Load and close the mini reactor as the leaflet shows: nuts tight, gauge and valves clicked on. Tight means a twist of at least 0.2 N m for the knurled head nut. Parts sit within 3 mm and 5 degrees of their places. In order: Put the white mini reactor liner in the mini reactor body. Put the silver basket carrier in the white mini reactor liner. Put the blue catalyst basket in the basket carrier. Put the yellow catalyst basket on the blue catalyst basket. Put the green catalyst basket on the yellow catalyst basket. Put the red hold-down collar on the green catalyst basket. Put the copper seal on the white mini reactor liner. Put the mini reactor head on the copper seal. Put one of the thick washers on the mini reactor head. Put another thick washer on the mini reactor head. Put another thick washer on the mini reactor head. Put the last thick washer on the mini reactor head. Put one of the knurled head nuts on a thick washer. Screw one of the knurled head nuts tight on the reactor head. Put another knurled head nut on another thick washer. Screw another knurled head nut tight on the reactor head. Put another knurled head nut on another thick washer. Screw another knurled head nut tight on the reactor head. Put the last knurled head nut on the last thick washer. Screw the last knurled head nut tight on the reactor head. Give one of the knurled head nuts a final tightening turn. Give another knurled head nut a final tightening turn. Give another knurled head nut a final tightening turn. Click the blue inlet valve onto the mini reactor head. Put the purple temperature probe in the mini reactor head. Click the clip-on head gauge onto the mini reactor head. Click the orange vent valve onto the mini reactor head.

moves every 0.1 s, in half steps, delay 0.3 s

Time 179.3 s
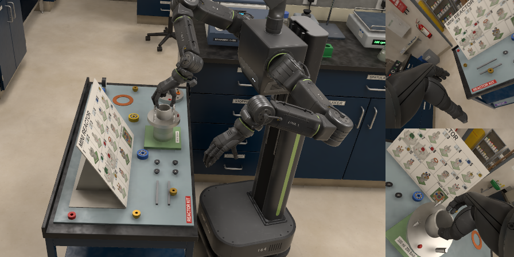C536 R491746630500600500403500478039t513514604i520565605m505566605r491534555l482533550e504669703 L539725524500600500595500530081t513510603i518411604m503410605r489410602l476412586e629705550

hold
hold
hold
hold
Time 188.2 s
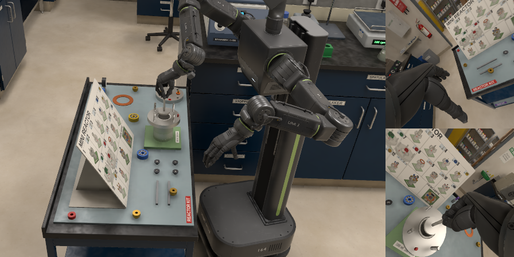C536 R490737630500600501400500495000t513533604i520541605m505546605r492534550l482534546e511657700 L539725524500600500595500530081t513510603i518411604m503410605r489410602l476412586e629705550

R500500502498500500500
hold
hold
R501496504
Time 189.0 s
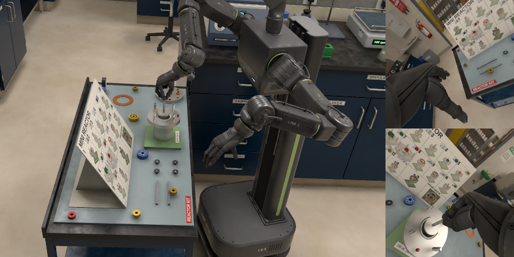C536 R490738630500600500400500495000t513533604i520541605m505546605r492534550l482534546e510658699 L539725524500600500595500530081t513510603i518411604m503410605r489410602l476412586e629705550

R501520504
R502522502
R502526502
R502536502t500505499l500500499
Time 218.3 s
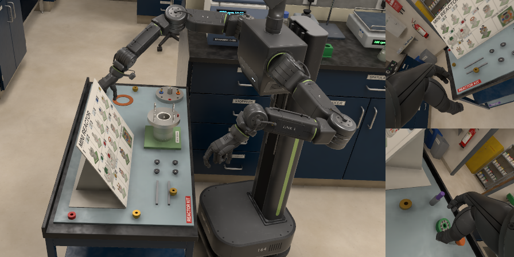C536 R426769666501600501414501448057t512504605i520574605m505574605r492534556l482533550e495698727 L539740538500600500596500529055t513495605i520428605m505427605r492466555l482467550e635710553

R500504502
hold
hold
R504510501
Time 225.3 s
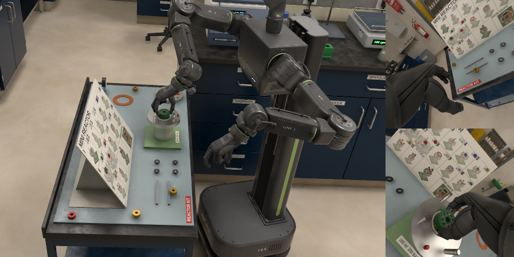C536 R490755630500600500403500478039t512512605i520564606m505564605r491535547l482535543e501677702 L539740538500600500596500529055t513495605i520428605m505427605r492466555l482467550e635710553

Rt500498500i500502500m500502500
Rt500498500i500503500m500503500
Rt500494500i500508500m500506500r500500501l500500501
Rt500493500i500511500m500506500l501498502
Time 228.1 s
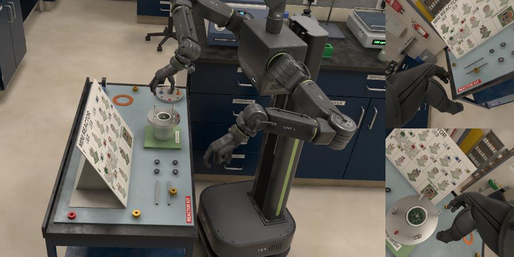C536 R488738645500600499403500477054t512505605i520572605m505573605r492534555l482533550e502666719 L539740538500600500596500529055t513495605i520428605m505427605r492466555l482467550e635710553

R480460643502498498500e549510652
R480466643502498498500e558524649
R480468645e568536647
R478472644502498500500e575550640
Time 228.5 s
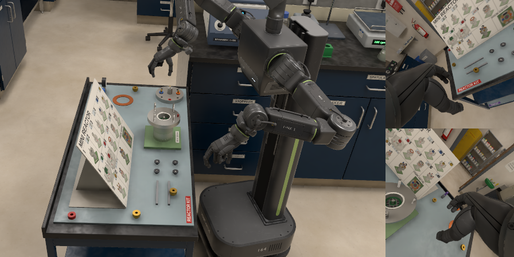C536 R484730667499600499403499476054t512505605i520572605m505572605r492534555l482533550e507663743 L539740538500600500596500529055t513495605i520428605m505427605r492466555l482467550e635710553

R478472644e582564633
R477476646502498500500e586576621
R477478646
R477480646
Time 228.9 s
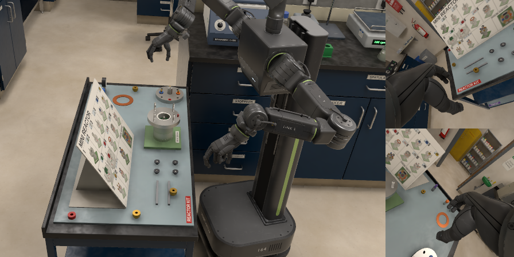C536 R481725689500600499403500475054t512505605i520572605m505572605r492534555l482533550e517667767 L539740538500600500596500529055t513495605i520428605m505427605r492466555l482467550e635710553

R477482646502498498500
R477482646
R477484646502498500500
R477486648502498500500
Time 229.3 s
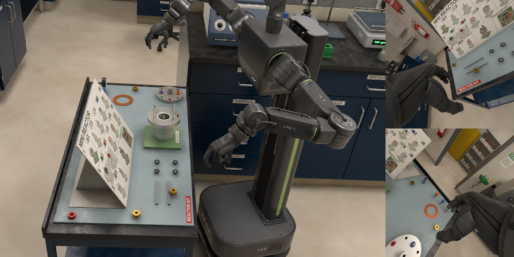C536 R477721712500600499403500474054t512505605i520572605m505572605r492534555l482533550e531681785 L539740539500600500596500529055t513495605i520428605m505427605r492466555l482467550e635710553

R479486649
R479486649
R479488649502498500500e544532514
R477488646e539514512
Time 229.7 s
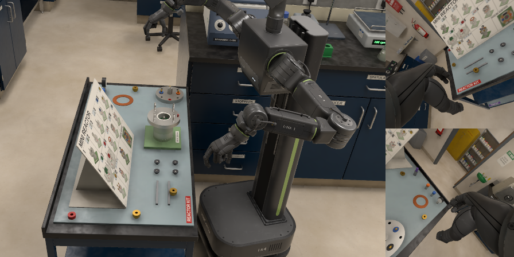C536 R473718735500600500404500472054t512505605i520572605m505572605r492534555l482533550e543696794 L539740539500600500596500529055t513495605i520428605m505427605r492466555l482467550e635710553

R477490646502498498500e535500511
R481490633e523492507
R484492611e514492504
R491494578502500500500e510492503
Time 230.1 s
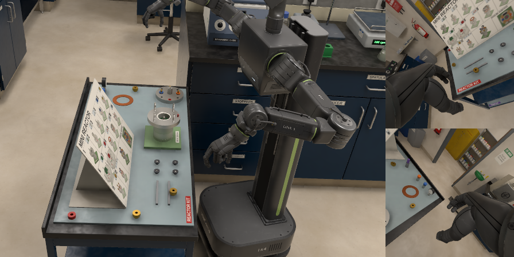C536 R469716758500600499404500471054t512505605i520572605m505572605r492534555l482533550e551703796 L539740539500600500596500529055t513495605i520428605m505427605r492466555l482467550e635710553

R496496546
hold
hold
hold
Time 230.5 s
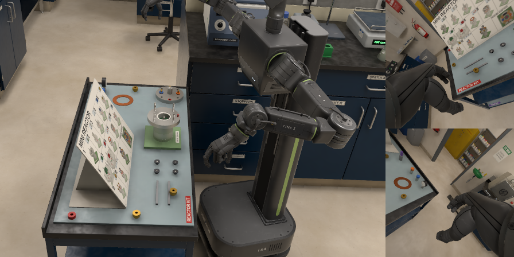C536 R466715774501600499404500470054t512505605i520572605m505572605r492534555l482533550e554702797 L539740539500600500596500529055t513495605i520428605m505427605r492466555l482467550e635710553

hold
hold
hold
R502498498
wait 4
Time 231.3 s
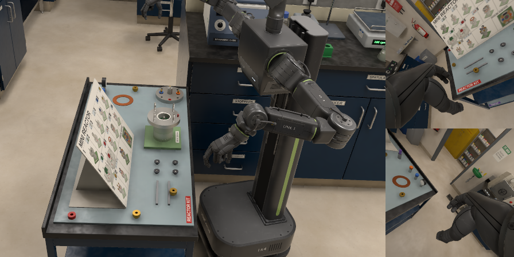C536 R466715776500600500404500471054t512505605i520572605m505572605r492534555l482533550e554701797 L539740539500600500596500529055t513495605i520428605m505427605r492466555l482467550e635710553

B501505498
B503513495
B506523492
B508532489
B511541486
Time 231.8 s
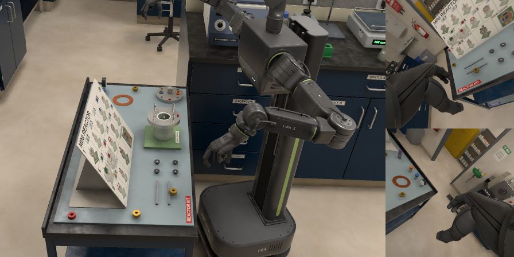C536 R467715776500600500404500471054t512505605i520572605m505572605r492534555l482533550e555701797 L539739538500600500596500529055t513495605i520428605m505427605r492466555l482467550e635710552

B513549483
B515555481
B516560479
B517564477
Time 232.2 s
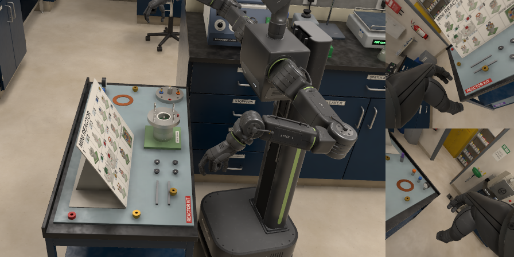C536 R471715765500600500403500474054t512505605i520572605m505572605r492534555l482533550e559701785 L535740525500600500597500525055t513495605i520428605m505427605r492466555l482467550e631710538

B517567476
B518568476
B518568476
B518567476
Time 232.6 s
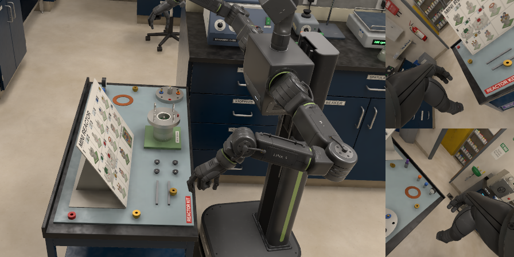C536 R477715746500600500402500481054t512505605i520572605m505572605r492534555l482533550e566701762 L526740503500600500598500519055t513495605i520428605m505427605r492466555l482467550e623710511

B517564477
B516560479
B514554481
B512548483
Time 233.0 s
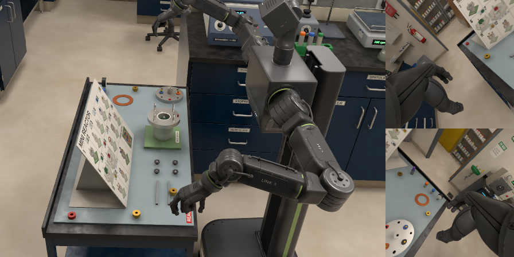C536 R483715725500600500401500488054t512505605i520572605m505572605r492534555l482533550e573701735 L514740479500600500599500512055t513495605i520428605m505427605r492466555l482467550e612710480

B510540486
B508532489
B506522492
B504513495
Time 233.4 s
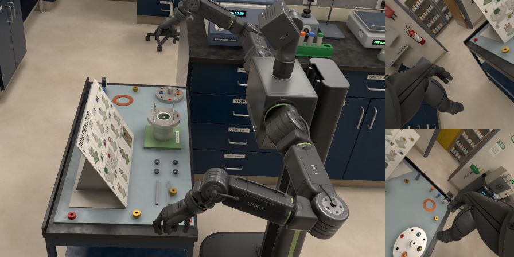C536 R487715708500600500400500493054t512505605i520572605m505572605r492534555l482533550e577701712 L504740461500600500600500507055t513495605i520428605m505427605r492466555l482467550e602710456

R503502506
hold
hold
hold
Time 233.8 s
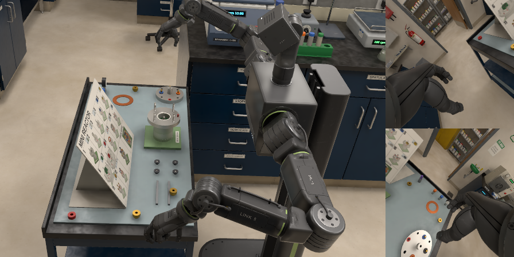C536 R488715702500600500400500495054t512505605i520572605m505572605r492534555l482533550e579701702 L500740454500600500600500505055t513495605i520428605m505427605r492466555l482467550e596710445

hold
hold
R502504500e500506500 L502506500e500506500
R504518502e500520500 L502518500e500520500
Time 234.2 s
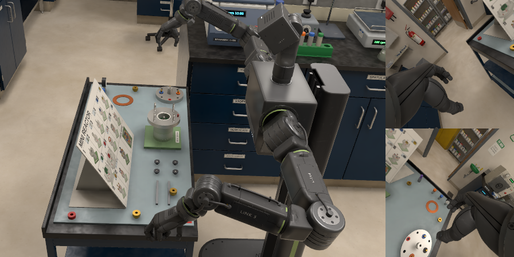C536 R488715703500600500400500495054t512505605i520572605m505572605r492534555l482533550e579701702 L500740455500600500600500505055t513495605i520428605m505427605r492466555l482467550e596710445

R504536502e500536500 L502536502e500536500
R502554500e502550500 L502554500e502548500
R502564498e504558500 L502564500e502556500
R502568498e504562500 L502568500e502560500
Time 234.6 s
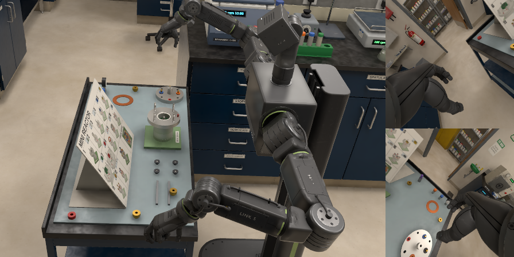C536 R488717703500600500400500495054t512505605i520572605m505572605r492534555l482533550e579702702 L500741455500600500600500505055t513495605i520428605m505427605r492466555l482467550e596711445

R502564500e502562500 L502564500e502562500
R502562500e500562500 L502562500e500564500
R502560500e500562500 L502560500e500564500
R502558500e498562500 L502558500e500562500
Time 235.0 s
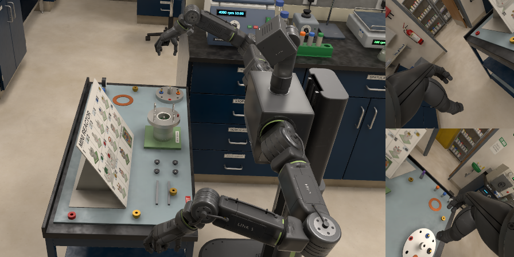C536 R488727703500600500400500495054t512505605i520572605m505572605r492534555l482533550e579711702 L500752455500600500600500505055t513495605i520428605m505427605r492466555l482467550e596719445

R502548500e496560500 L502548500e498560500
R502532500e496544500 L502532500e498546500
hold
hold
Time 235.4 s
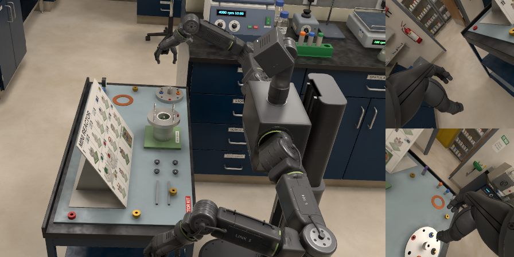C536 R488737703500600500400500495054t512505605i520572605m505572605r492534555l482533550e579721702 L500762455500600500600500505055t513495605i520428605m505427605r492466555l482467550e596729445

hold
hold
L483500514500504500500t500497500i500503500m500503500
L463500530500508500500t500492500i500505500m500505501
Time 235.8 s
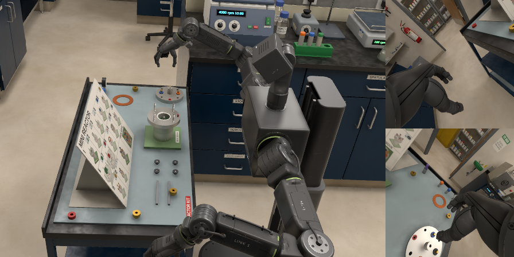C536 R488740703500600500400500495054t512505605i520572605m505572605r492534555l482533550e579726702 L500765455500600500600500505055t513495605i520428605m505427605r492466555l482467550e596735445

L437502549500514500500t500496500i500505500m500505500
L417504565500520500500t500496500i500505500m500505500
L404506575500522500500t500496500i500504500m500504500
L396510582500524502500i500502500m500502500l500500499
L393512584500524502500t500499500i500501500m500501500l501500500
